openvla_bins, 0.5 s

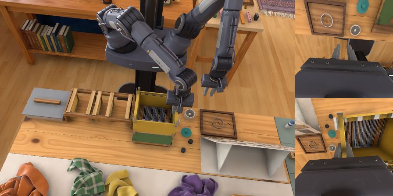R 132 59 1061, -5 57 82, -99 -11 1, 12. L 310 -24 1185, -6 57 82, -99 -11 1, 22. Camera 1122, 6 -57 -82

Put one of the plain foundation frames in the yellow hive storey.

127 128 128 128 129 128 63 128 128 128 128 128 128 52
